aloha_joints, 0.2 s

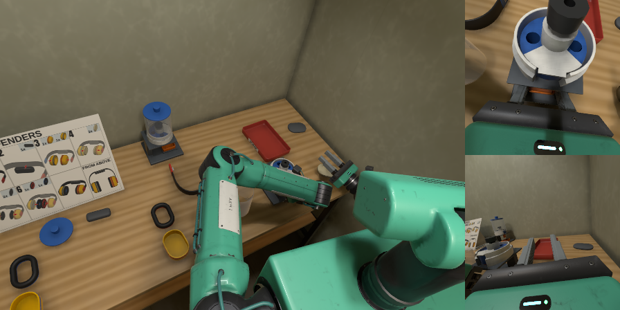R joints -10 18 13 108 -67 32 -86, 570 -334 142, 88 45 18, 45 -89 0, 33. L joints 81 -13 -117 87 -134 86 -56, 521 -165 42, 63 13 -77, 19 -98 -1, 55. Torso joints 669. Base. Camera 10 311 995, 58 -26 -77, -29 -95 10
[1.412, -0.234, -2.035, 1.513, -2.336, 1.503, -0.972, 0.50, -0.183, 0.323, 0.223, 1.892, -1.177, 0.561, -1.501, 0.30, 0.669, 0.000, 0.000, 0.000]

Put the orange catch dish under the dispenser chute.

[1.410, -0.234, -2.037, 1.511, -2.339, 1.500, -0.971, 0.45, -0.183, 0.322, 0.222, 1.892, -1.177, 0.561, -1.501, 0.30, 0.669, 0.000, 0.000, 0.000]
